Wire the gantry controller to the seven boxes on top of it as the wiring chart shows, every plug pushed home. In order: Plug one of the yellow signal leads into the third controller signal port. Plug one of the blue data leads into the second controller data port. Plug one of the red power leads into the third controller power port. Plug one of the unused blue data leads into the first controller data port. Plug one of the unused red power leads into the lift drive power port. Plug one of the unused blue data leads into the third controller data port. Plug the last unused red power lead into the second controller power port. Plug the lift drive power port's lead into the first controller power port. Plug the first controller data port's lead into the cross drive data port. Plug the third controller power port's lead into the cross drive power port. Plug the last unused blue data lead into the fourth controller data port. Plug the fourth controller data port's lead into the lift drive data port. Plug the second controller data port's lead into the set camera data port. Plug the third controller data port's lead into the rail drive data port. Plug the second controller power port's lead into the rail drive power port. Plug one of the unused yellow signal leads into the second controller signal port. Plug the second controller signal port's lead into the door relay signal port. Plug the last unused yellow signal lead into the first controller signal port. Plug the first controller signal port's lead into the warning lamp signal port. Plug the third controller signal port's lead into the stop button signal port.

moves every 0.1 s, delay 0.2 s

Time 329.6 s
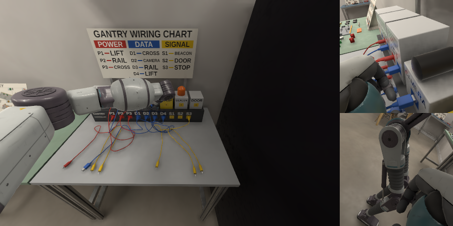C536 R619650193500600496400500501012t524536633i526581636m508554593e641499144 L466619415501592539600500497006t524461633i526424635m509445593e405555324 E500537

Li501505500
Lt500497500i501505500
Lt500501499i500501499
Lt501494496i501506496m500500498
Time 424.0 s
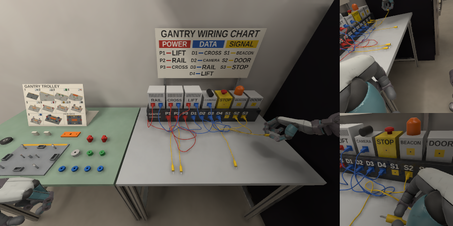C536 R633622362442582500501501600000t524543633i527570637m508556579e673549226 L398616273514597478414501448012t524465633i526419636m509446593e336539170 E500537

R507496513500521498500
R506496512500520499500
R506496513500520499500
R507496513500521498500
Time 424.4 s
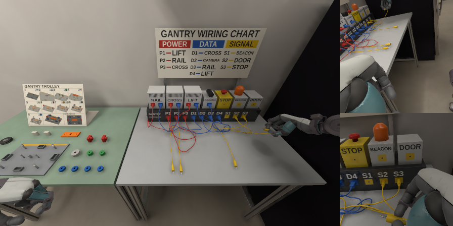C536 R636620369447583517532501595000t524543633i527570637m508556579e673547224 L398616273514597478414500448012t524465633i526419636m509446593e336539170 E500537

R507496514500522498500
R507496516500524498500
R508495518499528498500
R509495519499530498500e497511524
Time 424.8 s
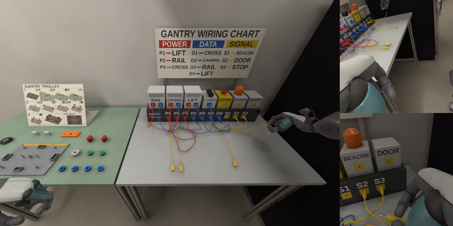C536 R639619375455584532559501581000t525543633i527570637m508556579e673549227 L398616273514597478414500448012t524465633i526419636m509446593e336539170 E500537

R509495519499531498500
R508494520499532498500
R507495520498531498500
R507497522498530498500
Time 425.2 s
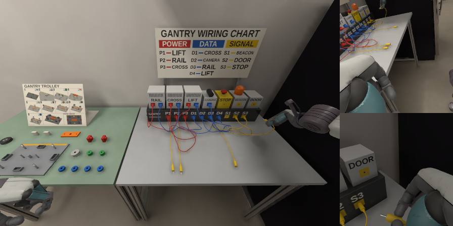C536 R643617382470584544584501554000t525543633i527570637m508556579e672552234 L398616272514597478414500448012t524465633i526419636m509446593e336539170 E500537

R507497526498530499500
R504500532498527499500e477519558
R501503536498521499500e474516557
R499504535499514498500e476513548
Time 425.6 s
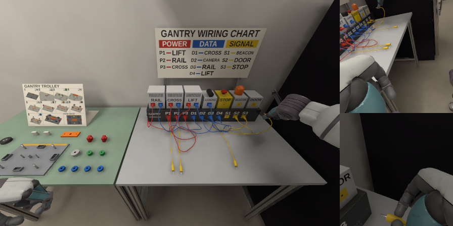C536 R648615392494586551600502509000t525543633i527570637m508556579e664562258 L398616272514597478414500448012t524465633i526419636m509446593e336539170 E500537

R498504531499509498500
R498503526500505499500
R499501523
R500501517
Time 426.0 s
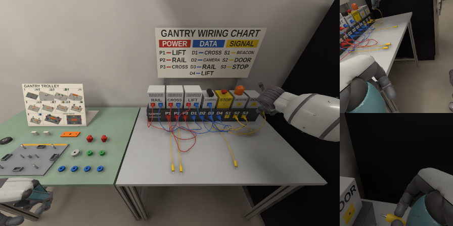C536 R648616406504587550600501491000t525543633i527570637m508556579e655566274 L398616272514597478414500448012t524465633i526419636m509446593e336539169 E500537

R500500511t503518490i504483489
R501500505t502516491i503485490
Rt502512494i503488493m500500499
Rt501509496i501491495
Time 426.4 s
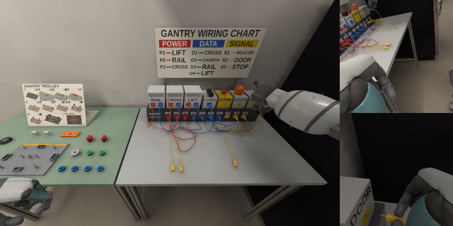C536 R648617412504586550599501490000t525543633i527570637m508556579e652567278 L398616272514597478414500448012t524465633i526419636m509446593e336539169 E500537

Ri497490494
Ri499491494
hold
hold
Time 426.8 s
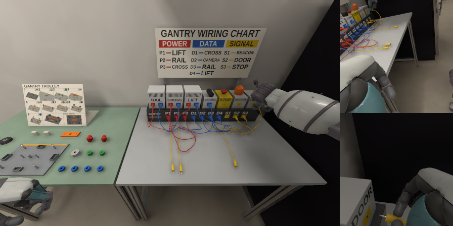C536 R648617413505586550599501490000t525543634i527570637m508556578e652568279 L398616272514597478414500448012t524465633i526419636m509446593e336539170 E500537

R499499502496500500500
R499499503491499500500
R499498505489498500500t502510495i502490494m500500501
R500500505489498500500t502509495i502491495
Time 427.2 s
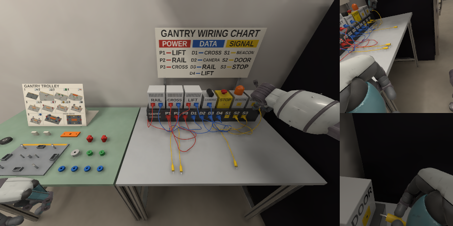C536 R648617413504588547599500490000t525543634i527570636m508556578e650567281 L398616272514597478414500448012t524465633i526419636m509446593e336539170 E500537

R499499505490498500500e490493515
R500499504490499499500
Rt502510495i502490494
R500501500498500500500i501491495
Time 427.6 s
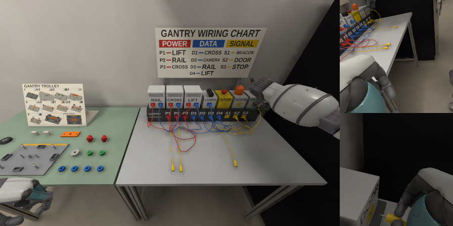C536 R648617414503594533600499493000t525543633i527570637m508556579e646565287 L398616272514597478414500448012t524465633i526419636m509446593e336539170 E500537

Rt502509496
hold
R500500500
hold
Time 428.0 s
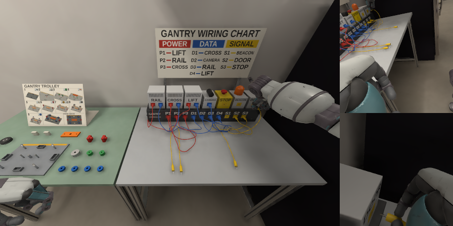C536 R648617414504595530600498493000t525543634i527570636m508556579e646565288 L398616272514597478414500448012t524465633i526419636m509446593e336539170 E500537

R499500501500498500500
R500499503502495500500
R501499504503493500500
R501499505504492500500t502510495i502491495
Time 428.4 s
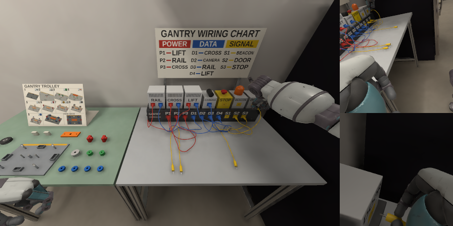C536 R647617415503595530600498495000t525543634i527569636m508556579e646565287 L398616272514597478414501448012t524465633i526419636m509446593e336539170 E500537

R501499506504492500500t501509495
R500499507t501510495
R500499507t501509495
R500499507
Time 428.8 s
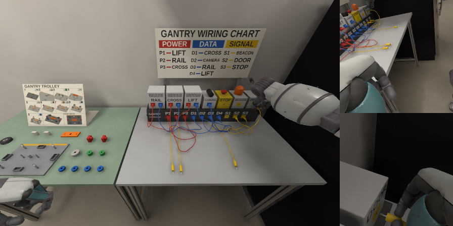C536 R648617417500594535600498506000t526543634i527569636m508556579e648565285 L398616273514597478414501448012t524465633i526419636m509446593e336539170 E500537

R500499506t502510495
Rt503512494i502489494
R499501504t503514494i502487493
Rt504516492i503486491
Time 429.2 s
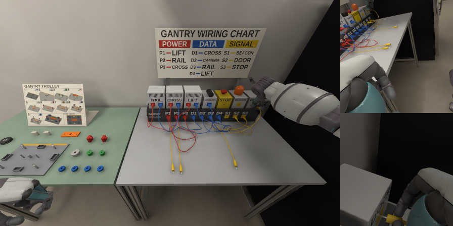C536 R648616419500594535600498506000t524543633i528569636m508556579e647566286 L398616273514597478414501448012t524465633i526419636m509446593e336539170 E500537

Rt504517491i503484490
Rt505519490i503482489
Ri498482488
hold
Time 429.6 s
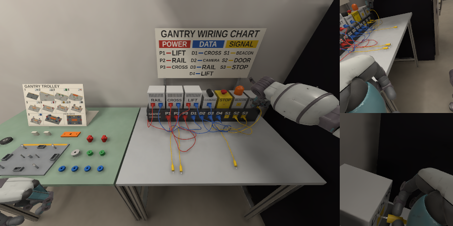C536 R648616419500594535600498506000t523543633i533569637m508556579e647566286 L398616273514597478414501448012t524465633i526419636m509446593e336539170 E500537

hold
hold
R500500503
R500500504
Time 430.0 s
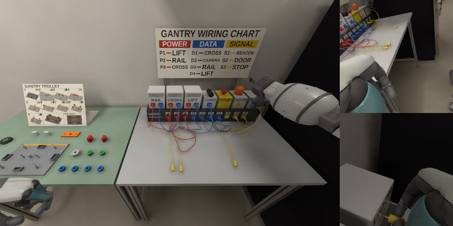C536 R648616420500594535600498506000t523543633i527570637m508556579e647566286 L398616273514597478414501448012t524465633i526419636m509446593e336539170 E500537

R500499504
hold
R500500504
hold
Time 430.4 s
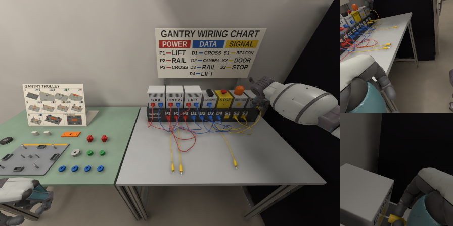C536 R648616420500594535600498506000t523543633i527570637m508556579e647566287 L398616273514597478414501448012t524465633i526419636m509446593e336539170 E500537

hold
R500500501
R500501498
R500501496
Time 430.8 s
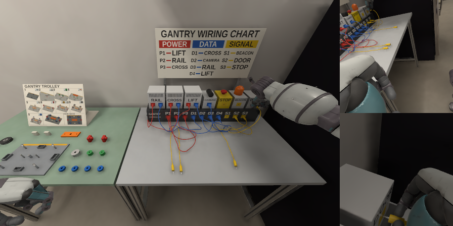C536 R648616420500594535600498506000t523543633i527570637m508556579e647566287 L398616273514597478414501448012t524465633i526419636m509446593e336539170 E500537

R500501495t506517491i504484490
R501500496t505513493i503487492m500500499
R502500498t505509496i502491495
R502500501t504509496i502492495
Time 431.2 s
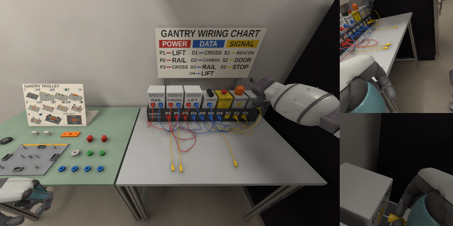C536 R648617418500594535600498506000t524543633i527570637m508556579e648566285 L398616272514597478414500448012t524465633i526419636m509446593e336539170 E500537

R501501504
R500500505
R499500504
hold
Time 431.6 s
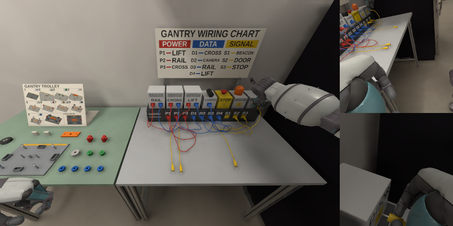C536 R648617419500594535600498506000t526543633i528570636m508556578e648566285 L398616273514597478414500448012t524465633i526419636m509446593e336539170 E500537

Rt502511495i501490494m500500501
R500500502t503513494i502488493
Rt503515492i503486492
Rt503513494i503488494
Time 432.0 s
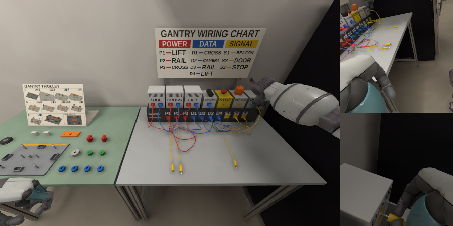C536 R648617420500594535600498506000t526543633i527570636m508556578e647566286 L398616273514597478414501448012t524465633i526419636m509446593e336539170 E500537

Rt503514493i502486492
Rt503516492i500484490
Rt503519490i500481487
R499500500t504519490
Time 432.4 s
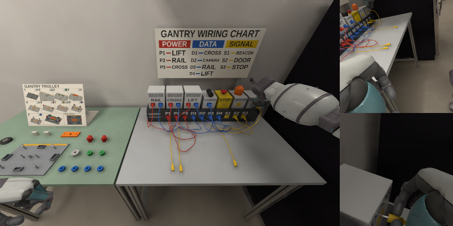C536 R649617420500594535600498506000t526543633i532570637m508556579e647566286 L398616273514597478414501448012t524465633i526419636m509446593e336539170 E500537

R499500497i504483489
R499500496t503517491i503484490
R499499497t503513493i503488493m500500499
R499497499t502509495i501491495e501495500
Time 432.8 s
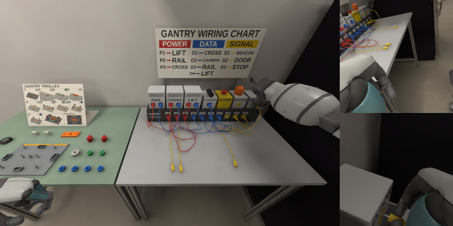C536 R648617419500594535600498506000t526543634i527569636m508556579e648566285 L398616272514597478414501448012t524465633i526419636m509446593e336539170 E500537

R498497500
R498497502
R499500503i502492496
R500500504
